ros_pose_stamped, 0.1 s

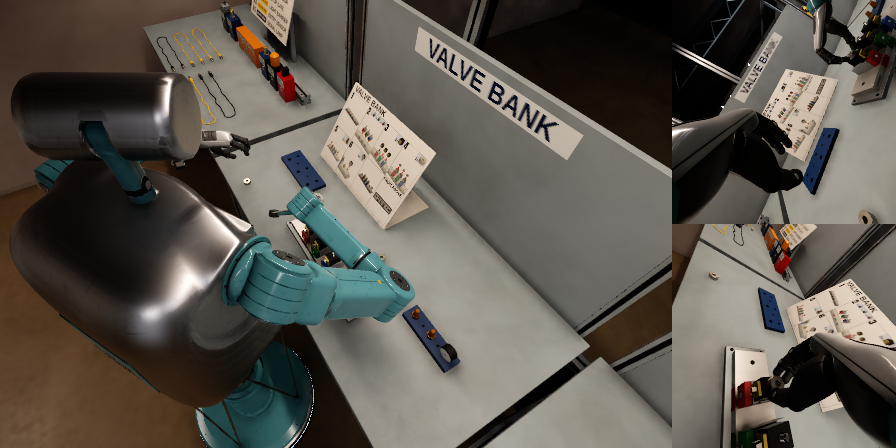R 405 -62 108, 0 0 -100, 95 31 0, 17, tips 14 30 125, 24 62 126, 6 62 126. L 480 258 173, 50 -19 -84, -45 78 -44, 35, tips 15 -22 124, 24 -71 125, 7 -72 126. Base. Camera -153 -455 977, 53 30 -79, 50 -87 0
right_pose: {position: {x: 0.4047, y: -0.0620, z: 0.1083}, orientation: {x: -0.587, y: -0.810, z: 0.000, w: 0.001}}
right_gripper: {position: 0.0171}
right_thumb: {thumb_x: 0.0145, thumb_y: 0.0298, thumb_z: 0.1245}
right_index: {index_x: 0.0240, index_y: 0.0620, index_z: 0.1258}
right_middle: {middle_x: 0.0059, middle_y: 0.0618, middle_z: 0.1256}
left_pose: {position: {x: 0.4796, y: 0.2584, z: 0.1725}, orientation: {x: -0.286, y: 0.916, z: -0.171, w: 0.222}}
left_gripper: {position: 0.0346}
left_thumb: {thumb_x: 0.0153, thumb_y: -0.0220, thumb_z: 0.1242}
left_index: {index_x: 0.0237, index_y: -0.0715, index_z: 0.1253}
left_middle: {middle_x: 0.0067, middle_y: -0.0717, middle_z: 0.1256}
base: {forward: 0.0000, left: 0.0000, turn_left: 0.000}

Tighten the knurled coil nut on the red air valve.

right_pose: {position: {x: 0.4042, y: -0.0613, z: 0.1083}, orientation: {x: -0.706, y: -0.708, z: 0.001, w: -0.003}}
right_gripper: {position: 0.0026}
right_thumb: {thumb_x: 0.0165, thumb_y: 0.0410, thumb_z: 0.1221}
right_index: {index_x: 0.0229, index_y: 0.0566, index_z: 0.1243}
right_middle: {middle_x: 0.0057, middle_y: 0.0566, middle_z: 0.1233}
left_pose: {position: {x: 0.4796, y: 0.2586, z: 0.1726}, orientation: {x: -0.286, y: 0.916, z: -0.171, w: 0.222}}
left_thumb: {thumb_x: 0.0154, thumb_y: -0.0218, thumb_z: 0.1242}
left_index: {index_x: 0.0236, index_y: -0.0712, index_z: 0.1252}
base: {forward: -0.0001, left: 0.0001, turn_left: 0.000}
